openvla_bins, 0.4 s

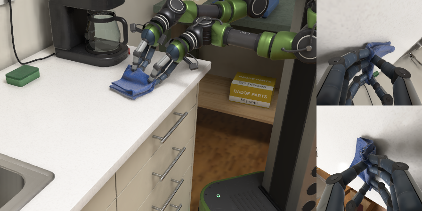R -71 -121 1300, -44 90 3, 26 9 96, 0, tips 0 -11 144, 12 6 145, -12 5 146. L -17 -84 1281, -66 74 11, -27 -10 -96, 0, tips 0 10 145, 12 -8 145, -12 -6 147. Camera 596, 2 -87 -49

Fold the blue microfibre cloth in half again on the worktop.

134 135 145 113 158 93 0 128 128 128 128 128 128 128 128 128 135 125 137 113 158 93 0 128 128 128 128 128 128 128 128 128
